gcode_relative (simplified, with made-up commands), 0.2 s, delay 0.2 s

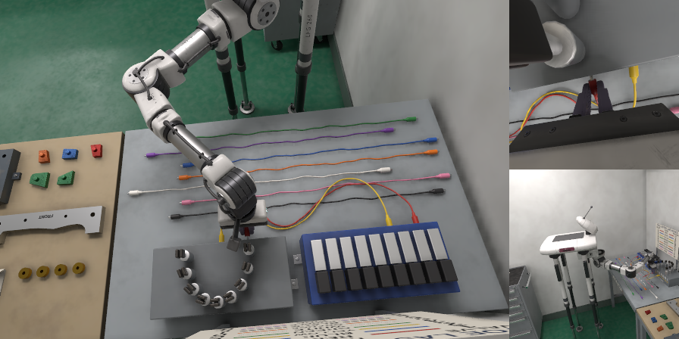R 797 22 51, 17 3 -99, 18 -98 0, 13. Base. Camera 945 106 824, -38 -10 -92, -10 99 -6

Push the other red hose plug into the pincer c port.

G91 G1 X7.0 Y0.8 Z-0.2 A0.0 B0.0 C0.0 S0.0
